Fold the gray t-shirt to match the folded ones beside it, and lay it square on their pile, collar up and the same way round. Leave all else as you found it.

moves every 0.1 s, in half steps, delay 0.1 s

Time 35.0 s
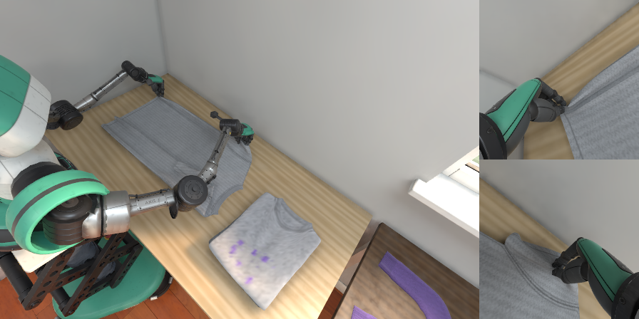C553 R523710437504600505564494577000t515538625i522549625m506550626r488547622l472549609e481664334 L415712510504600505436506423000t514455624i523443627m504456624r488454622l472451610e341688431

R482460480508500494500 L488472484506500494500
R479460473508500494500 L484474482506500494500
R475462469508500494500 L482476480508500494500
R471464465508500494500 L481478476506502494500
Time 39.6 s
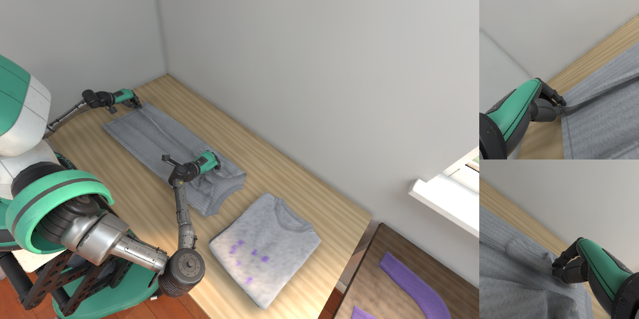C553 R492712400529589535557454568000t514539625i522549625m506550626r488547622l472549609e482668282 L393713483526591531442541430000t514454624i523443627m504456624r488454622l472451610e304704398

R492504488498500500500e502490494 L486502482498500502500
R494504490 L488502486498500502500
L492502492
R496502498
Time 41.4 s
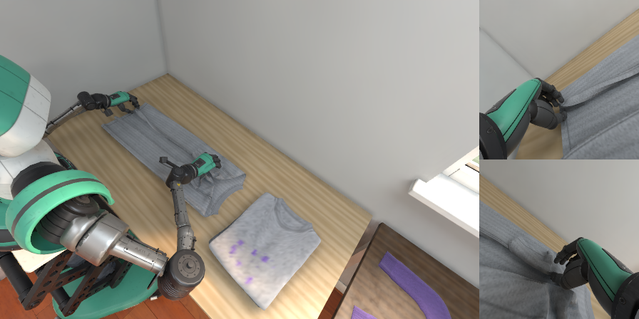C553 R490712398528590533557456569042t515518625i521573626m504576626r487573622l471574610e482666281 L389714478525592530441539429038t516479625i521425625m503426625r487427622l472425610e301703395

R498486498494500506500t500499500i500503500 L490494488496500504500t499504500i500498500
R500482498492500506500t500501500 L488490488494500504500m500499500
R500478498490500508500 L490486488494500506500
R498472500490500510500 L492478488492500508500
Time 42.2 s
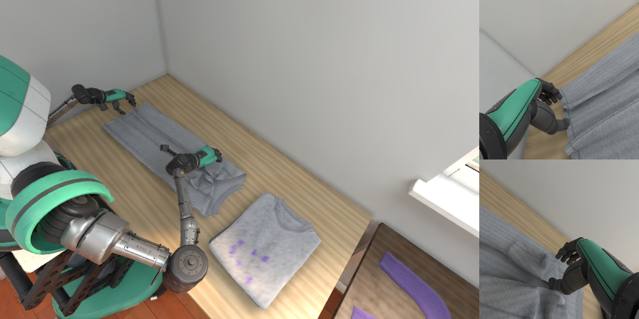C553 R489703398517596521561473574044t515517624i521576626m504576625r488577621l472579609e485662286 L386707473517597520438526426044t515483625i521423625m504424625r488423622l472421609e300700403

R486452518482500516500 L502452494484500516500
R482452520482500516500 L504452494482500516500
R480454520482500514500 L504456496482500516500
R480462520484500514500e509490556 L504462498484500514500
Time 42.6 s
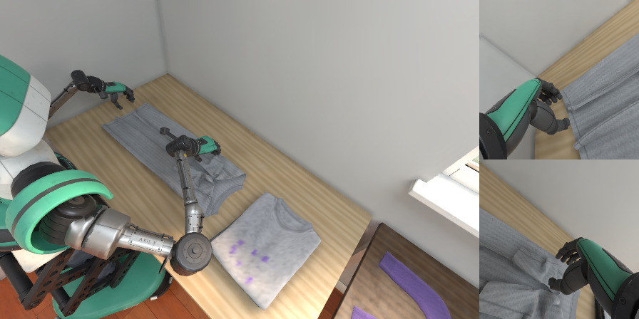C553 R485693401506599508564490576044t515517624i521576626m504576625r488577621l472579609e488662297 L387697472507599508437510423044t515483625i521423625m504424625r488423622l472421609e306696416

R482472518486500512500 L504470498488500512500
R490484510
R496494504 L502494500
L500498500498500500500
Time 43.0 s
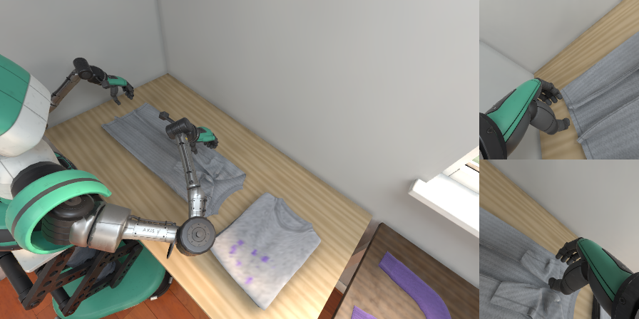C553 R482689404500600500564500577044t515517624i521576626m504576625r488577621l472579609e488661304 L387693471500600501436501423044t515483625i521423625m504424625r488423622l472421609e309693421

hold
hold
L500500500
R500502500 L500502500
Re496492496 Le494492492
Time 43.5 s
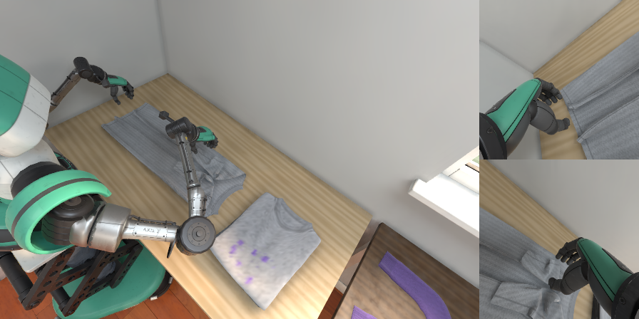C553 R482689404500600500564500577044t515517624i521576626m504576625r488577621l472579609e488661304 L387693471500600500436500423044t515483625i521423625m504424625r488423622l472421609e310693421

Re492482494 Le490482484
Re490474490 L500500498e488474480
R500504498e488472490 Le489472476
Re488470490 Le489470476
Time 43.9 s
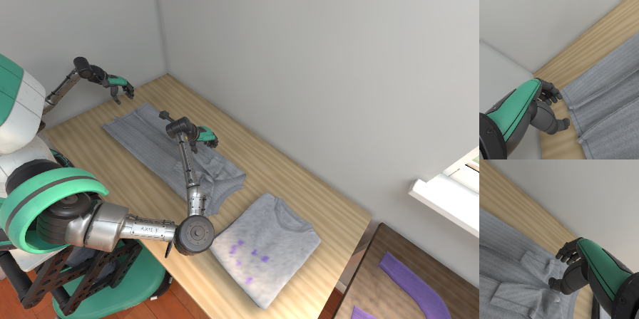C553 R482689404500600500564500577044t515517624i521576626m504576625r488577621l472579609e487656302 L387693471500600500436500423044t515483625i521423625m504424625r488423622l472421609e308688418

R500502500e488468492 Le489466476
Re488468492 Le489466476
R500500500e488468494 L498500500e491466478
R500498500e490472494 Le492470480
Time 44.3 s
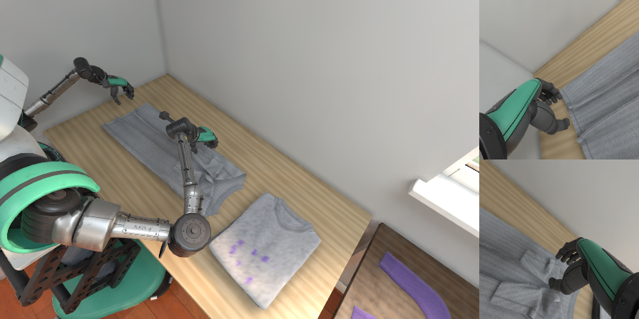C553 R482689404500600500564500577044t515517624i521576626m504576625r488577621l472579609e484650301 L387693471500600500436500423044t515483625i521423625m504424625r488423622l472421609e306681413

Re490478496 L500500498e494474484
R500498500e494482496 Le496480488
Re496488498 L500498500
hold
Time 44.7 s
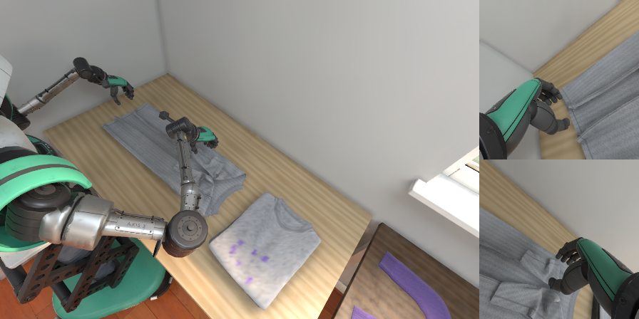C553 R482689404500600500564500577044t515517624i521576626m504576625r488577621l472579609e483646300 L387693471500600500436500423044t515483625i521423625m504424625r488423622l472421609e305677411

hold
hold
L500498500
Re498494500 Le498494496
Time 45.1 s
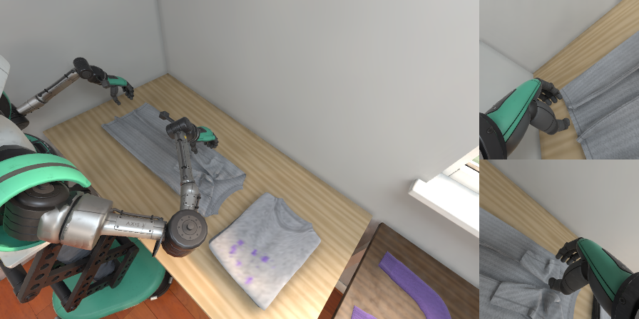C553 R482689404500600500564500577044t515517624i521576626m504576625r488577621l472579609e483646300 L387693471500600500436500423044t515483625i521423625m504424625r488423622l472421609e305677411

hold
Re496490498 Le498488494
hold
R500498500e496490498 Le498490494
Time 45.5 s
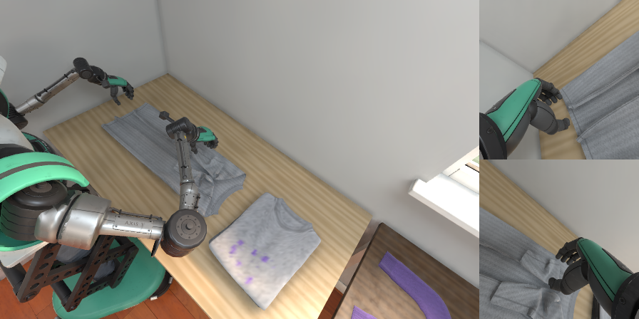C553 R482688404500600500564500577044t515517624i521576626m504576625r488577621l472579609e482644300 L387692471500600500436500423044t515483625i521423625m504424625r488423622l472421609e305675410

Re498492500
hold
Re498494500 Le498492494
hold
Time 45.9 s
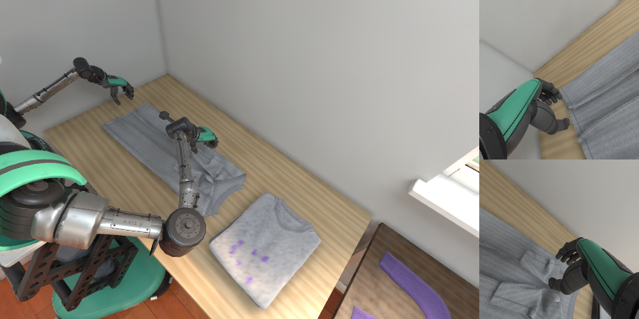C553 R482689404500600500564500577044t515517624i521576626m504576625r488577621l472579609e482643300 L387693471500600500436500423044t515483625i521423625m504424625r488423622l472421609e305674409

hold
Re498496500 Le498494496
L500498500
hold
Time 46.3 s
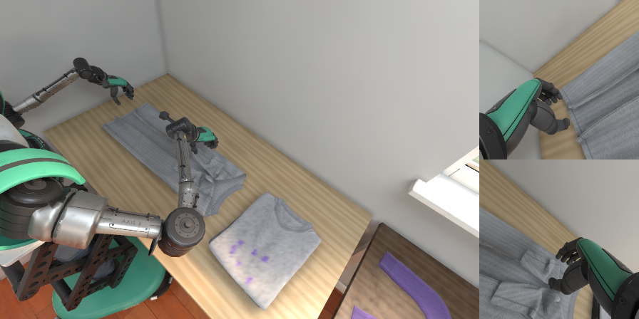C553 R482689404500600500564500577044t515517624i521576626m504576625r488577621l472579609e481641299 L387692471500600500436500423044t515483625i521423625m504424625r488423622l472421609e305672408

hold
hold
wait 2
R502498498 L502498500 B500500501
R504498494 L506498498500502500500 B500500503
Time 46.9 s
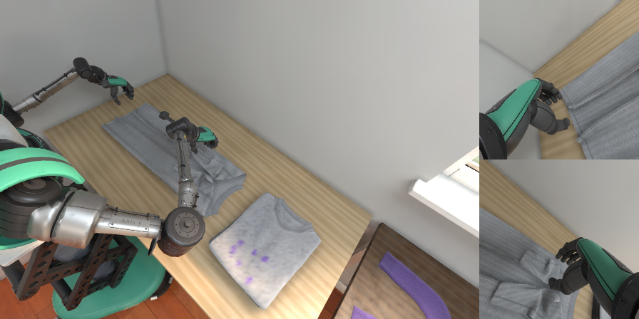C553 R482689404500600500564500577044t515517624i521576626m504576625r488577621l472579609e481642299 L387692471500600500436500423044t515483625i521423625m504424625r488423622l472421609e305672408

R506498492500502500500 L512500498 B500501504
R508500490 L514500498500502500500 B499501506
R510500488500504500500 L518498498500502500500 B499501507
R512498486500504500500 L520498496500504500500 B499501509
